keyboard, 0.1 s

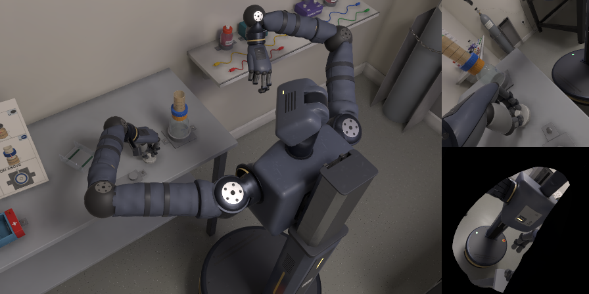R 214 1001 1074, 0 100 0, 26 0 -96, 44, tips 15 18 125, 23 76 125, 6 76 125, -10 40 66, -21 39 60. L -155 1235 924, 0 100 0, -81 0 -59, 7, tips 16 -32 124, 21 -55 125, 4 -54 126, -12 -49 122, -27 -51 109. Base. Camera 2063, 6 78 62, 100 -8 0

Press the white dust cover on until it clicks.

R> x1 L> x7 thumb 0 0 1 index 0 1 0 ring 0 2 0
